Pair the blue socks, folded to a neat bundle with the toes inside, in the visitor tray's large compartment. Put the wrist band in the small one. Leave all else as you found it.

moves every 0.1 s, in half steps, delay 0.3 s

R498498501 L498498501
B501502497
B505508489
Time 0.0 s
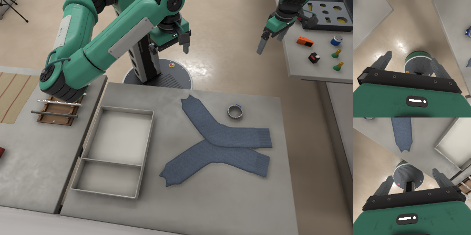C562 R496623371500600500420500440110e419607338 L593642406500600500420500440110e610625489

B510516477
B516524465
B521530454
B526537444
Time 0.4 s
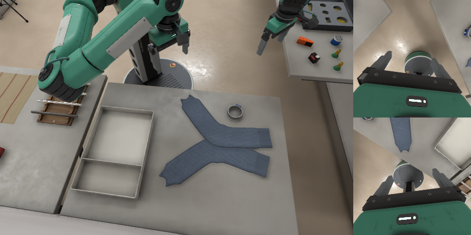C562 R496623370500600500419500442110e419607338 L593641403500600500419500442110e612625487

B530542436
B533546430
B536549425
B538551421
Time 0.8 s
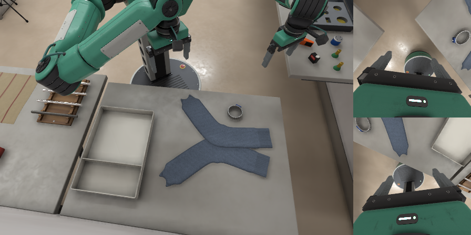C562 R495623366500600500411500454110e414607345 L596642384500600500411500454110e625625467

L499498502 B539553418
B538552420
B537551421
B536549425
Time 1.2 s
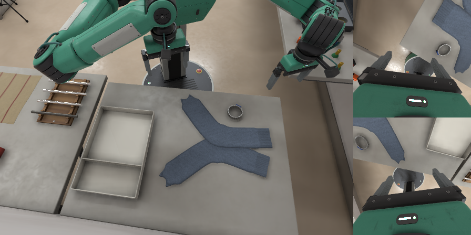C562 R493623359500600500403500475110e409607356 L595642355499600500403499475110e641625430

B532545432
B529541438
B524535447
R497498505 B520528457
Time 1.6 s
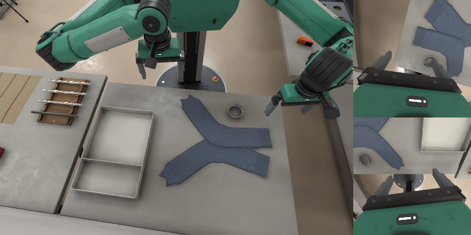C562 R489623353500600500400500497110e406607369 L588642326499600500400499497110e649625389

B514521468
B509514479
hold
hold
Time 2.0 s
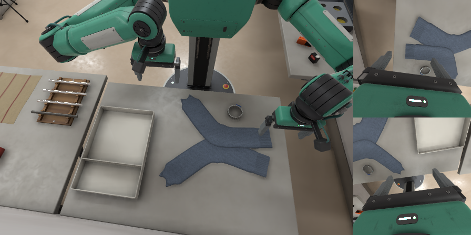C562 R486623349500600500401500512110e406607378 L580642308499600500401499512110e649625359

hold
hold
hold
hold
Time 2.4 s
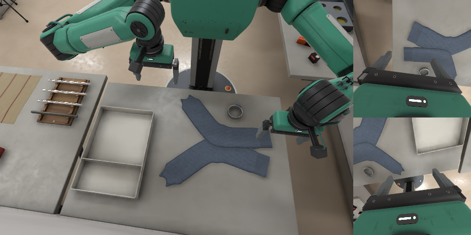C562 R485623349500600500401500514110e407607380 L578642306499600500401499514110e649625352

hold
hold
R508504506500508500497e500496500 L500500508500508500497
R515512510500514500490e499490498 L501504512500516500493
R520516513500520500495e498480501 L504506515500520500500e518482505
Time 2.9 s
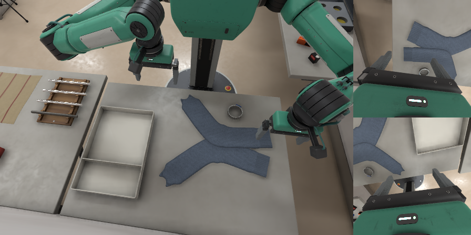C562 R485623349500600500401500514110e407607380 L578642305499600500401499514110e649625352

R520518511500522500500e498476501 L505510517500522500495e524472506
R522514511500524500495e500466500 L504504515498524501500e525462508
R525522514500526500489e500470500 L503512520500526500494e521474509
R525522514499528498500e502468499 L505508517500528500500e519472509
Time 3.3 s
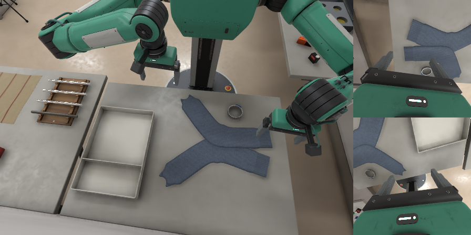C562 R487626351500600501403500523103e406605380 L578644307500600501403500524103e651624353

R525524514499530498494e504472499 L505510519500530500494e520474511
R525524514500532500500e509486493 L505512519500530500500e520474511
R525526514500532500493e513502488 L503514520500532500493e517478510
R527528513499534498500 L503514518500534500500e513488509
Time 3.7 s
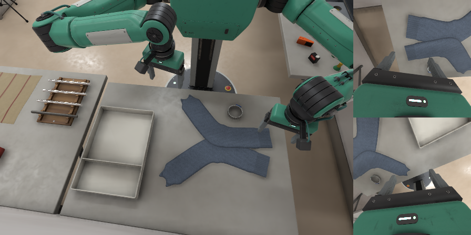C562 R492630353500600501409500541092e407598380 L579645311500600500409500541092e656617356

R525528516499534498493 L503512518500536500493
R525530514500536500500 L503516520500536500500
R525530514500536500493 L505516519500536500493
R524530512500536500500 L505518517500536500500
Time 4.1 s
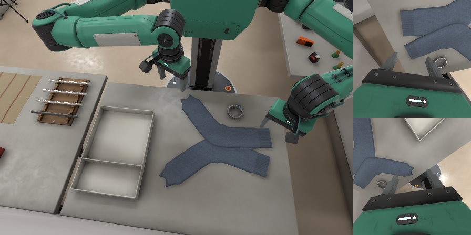C562 R497636355500600501421500562079e409596378 L580648314500600500421500562079e660612358

R522532513498538501493 L502518516500538500493
R520532511500538500500 L502518516500538500500
R520532511499538498493 L502518516500538500493
R517532510499538498500 L502518516500538500500
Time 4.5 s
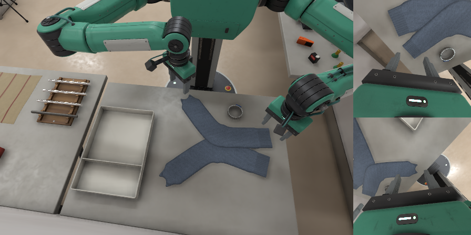C562 R503642357500600500440500580065e412599375 L581652318500600500440500580065e663614360

R515532508500538500493 L502518514500538500493
R515532508500538500500 L501520512500538500500
R515532508500536500494 L501520510500536500494
R513532509500536500500 L501520510500536500500
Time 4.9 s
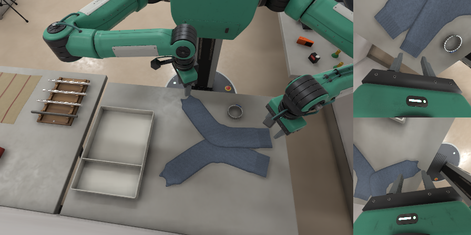C562 R507649359501600500465500594051e415602373 L582657321500600500465500594051e664616362

R510530508500536500500 L501518510500536500500
R508530506500534500500e507512496 L500518508500534500500e502500501
R505530505498534501500 L500518508500534500500
R505526505498532501500 L502516506500532500500
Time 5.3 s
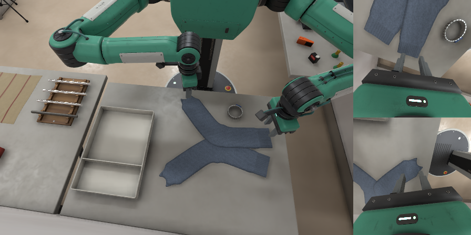C562 R510657361500600500492500600038e418606371 L583661323500600500492499600038e665618363

R504526505499530498503 L500518506500530500503
R503526503499528498500 L499516504500528500500
R501524504500526500495 L499514502500526500494
R501522504500526500500 L501514502500526500500
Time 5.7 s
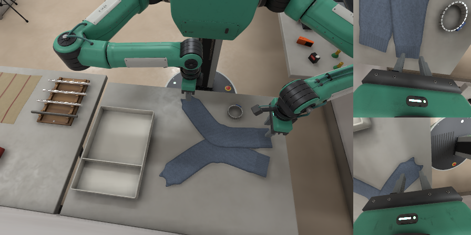C562 R512663361500600500517500599038e420609370 L583665324500600501517499599038e666618364

R501520504500524500500 L501514502500524500500
R501518502500520500500 L499512502498520501500
R501514502500516500500 L497510503498518501500
R499508502500510500500
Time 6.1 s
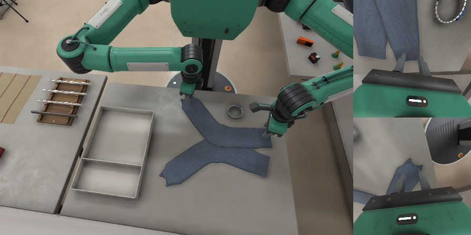C562 R512669362500600500536500593036e420613370 L583669324500600501536499593036e666619365

L499500502
hold
hold
hold
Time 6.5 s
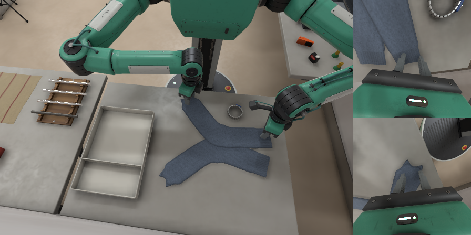C562 R512672362500600500547500588036e420615370 L583672325500600500547500588036e667620365

hold
R499498502 L499496502
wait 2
R499498502
L499498502
hold
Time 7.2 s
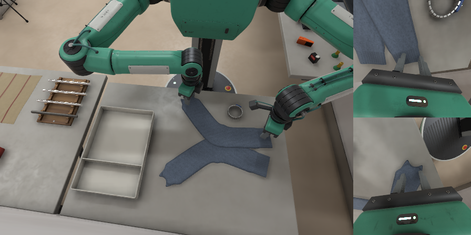C562 R512672362500600500547500588036e420615370 L583671325500600500547500588036e667620365

R499506498498502501500 L496506499499502498500
R501516496 L493514496
R501520498 L493516498502502499500
R500516500 L498512501
R499508502 L499508502
R499504502 L499504502
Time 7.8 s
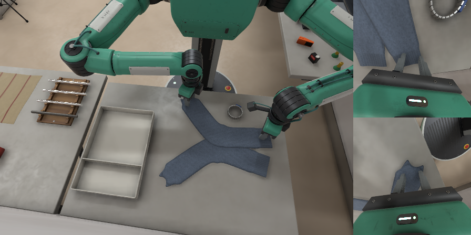C562 R512674361500600500548500588036e420616370 L582673324501600500548499588036e666621364

R499504502 L499504502
hold
hold
R499502502
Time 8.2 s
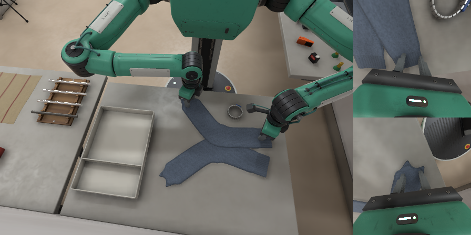C562 R512676361500600499548501588036e420617371 L582675324500600501548499587036e665622364

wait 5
L499502502
hold
hold
R499502502500500500490 L499502502500500500490
R499502502500500500490
R499502502500500500490
R499504502502500499497 L501502502500500500497
R499502502
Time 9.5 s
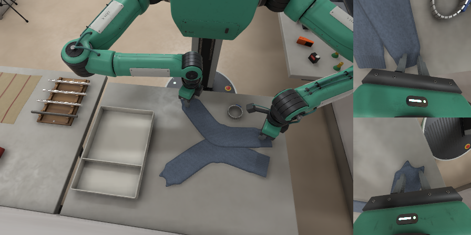C562 R512676361500600499548501588028e420617371 L582675324500600501548499587026e665622364

hold
R499502502500500500490 L499502502500500500490
R499504502500500500490
R499502502500500500497 L499502502500500500497
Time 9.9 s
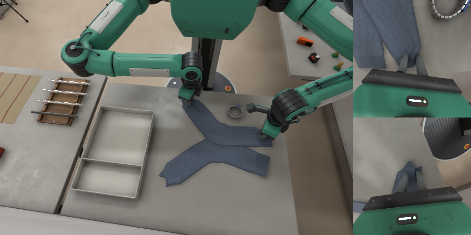C562 R512676361500600500548500588024e420617371 L582675324500600500548500587023e665622364

hold
R501504502500500500494 L501502502502500499495
R501502502500500500494 L501502502502500499495
hold
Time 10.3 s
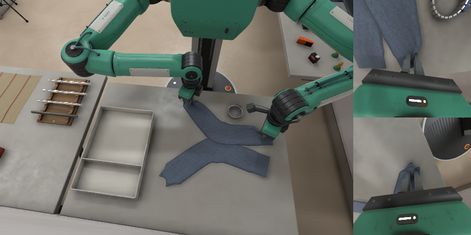C562 R512676361500600499548500588012e420617371 L582675324500600500548500588011e665622364

hold
hold
R499504502
hold
R499502502
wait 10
R501504502
hold
R499502502
hold
hold
hold
hold
hold
hold
hold
hold
hold
R501504502
hold
R499502502
hold
hold
hold
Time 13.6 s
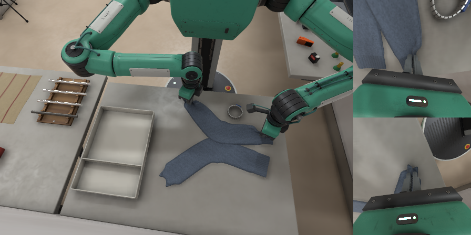C562 R512676361500600499548501588005e420617371 L582675324500600501548499587004e665622364

hold
hold
hold
hold
hold
R501504502
hold
R499502502
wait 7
R501504502
hold
R499502502
hold
hold
R498496501 L501496504499498498500
R497490497502498499500 L502488506498494499500
R496482493502496499500 L502480506498494499500
R496476493500494500500 L502474506500494500500
R494474493500494500500 L500472506500494500500
R493472489500494500500 L502472506500494500500
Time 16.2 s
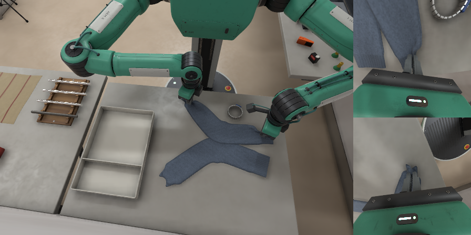C562 R512675361500600500548500588005e420617371 L582675324501600501548499588004e666622364

R492470488500494500500 L501470504500494500500
R494468485500492500500 L501468504500492500500
R494466485500492500500 L499466504500492500500
R493464483500492500500 L499464502500492500500
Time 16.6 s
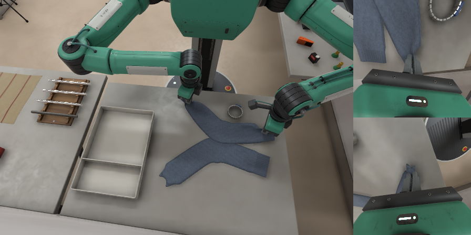C562 R511670359500600500543500590004e419614371 L583669325501600500543500590004e666620364

R491464482500492500500 L498462501500494500500
R490464480500492500500 L498462501500492500500
R492464477500492500500 L498462501500492500500
R492464477500492500500 L498462501499492498500
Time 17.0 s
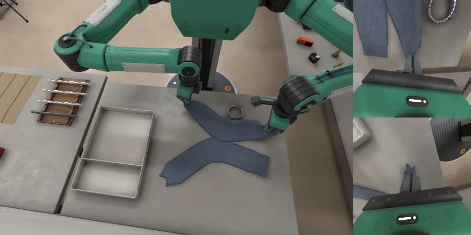C562 R510663355500600501538499592004e419610371 L583662325500600500538500593004e666617364

R490464478498492501500 L497464497499492498500
R489464476498492501500 L495464497500492500500
R489464476500492500500 L495464495500492500500
R489464476500494500500 L495466495500492500500
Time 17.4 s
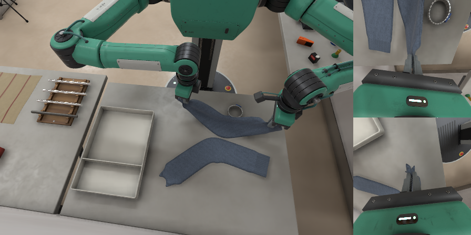C562 R508655350500600501533499595004e418606371 L583655325501600500533500595004e666615363

R490468478500494500500 L495468495500494500500
R490470478500494500500 L495468495500494500500
R490472480500494500500 L495470495500494500500e491482490
R490474480498494501500e502484499 L495472495500494500500
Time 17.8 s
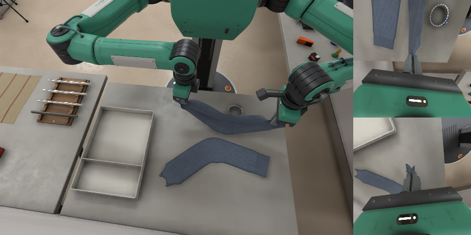C562 R506648345500600500527500596004e418602371 L582648324501600500527500596004e664612361

R493476483 L495476495
R494478485500496500500 L495480497500496500500
L498490501
L498494501
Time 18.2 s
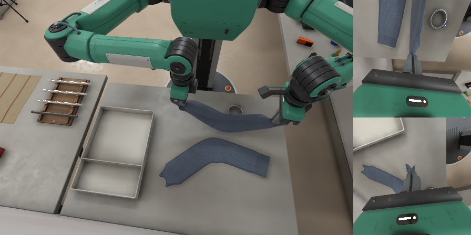C562 R504643340500600500523500597004e418599371 L581642322501600500523499597004e663609359

R501498502
hold
hold
R499498502
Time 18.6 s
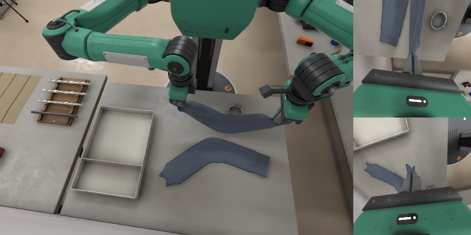C562 R504640338500600501521499598004e418597371 L580639321500600501521499598004e662607359

hold
hold
hold
hold
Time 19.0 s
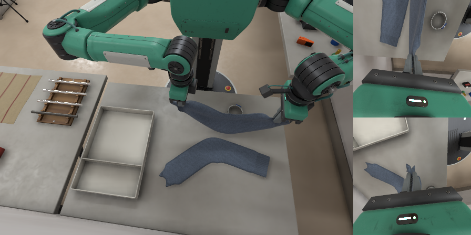C562 R504640338500600501521499598004e418597371 L580639322500600501521499598004e662607359

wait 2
R498502499499498498500 L499502502
R496504495501496498500 L499506504502498499500
R493506491 L499508502502496499500
R493506491504496499500 L498508501504496499500
R494510487504494499500 L496510501504494501500
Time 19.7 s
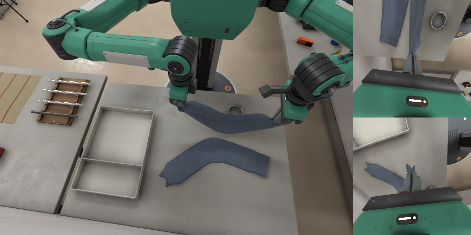C562 R504640337500600500521500598004e418598371 L580639322500600501521499598004e662607359

R494512485504494499500 L496510499504494501500e495500495
R493514481504494499500 L497510497506494498500
R492512479506494500500 L496510495506494498500
R493512475506494500500 L495512495506494498500
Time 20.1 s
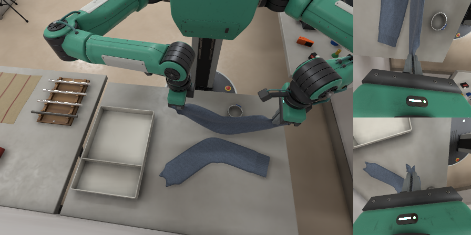C562 R503641335501600503518497598004e418599371 L580641322501600503519497598004e661608358

R493512473506494498500 L494514493506494498500
R490514470506494498500 L495514489506492500500
R489514468506492500500 L494514487506492500500
R490516465506492500500 L494514485506492498500
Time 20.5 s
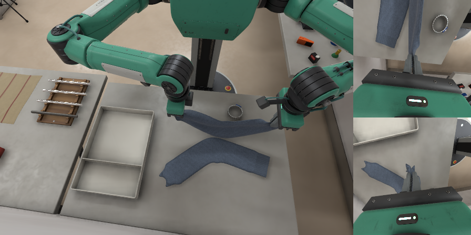C562 R501645330501600507513492599004e420601370 L579645320501600508514492599004e660609357

R491516461506492500500 L493514483508492498500
R489518460506492498500 L492516479508492500500
R490518457506492498500 L492518477506492500500
R490518457506492500500 L492520479506492500500
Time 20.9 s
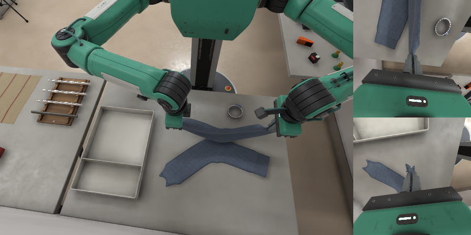C562 R499648323501599512508488599004e422603368 L578648317501599513508487599004e657610355

R492518457508492500500 L492520479506492500500
R492520457508492500500 L494520477506492500500
R492522455506492500500 L494522477506492500500
R492524455504492501500 L492522477506492500500
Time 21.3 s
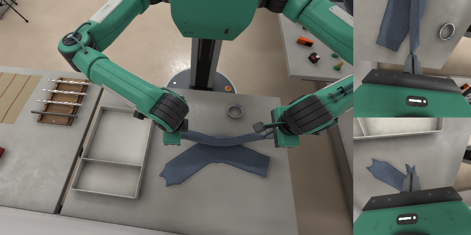C562 R497652313501598518502482598004e427605365 L577652312500598518502482598004e653612353

R493526458504492501500 L492522479506492500500
R493524460506492500500 L492524479506494500500
R494524462506494500500 L494526479506494500500
R495524468504496501500 L496526476506496498500
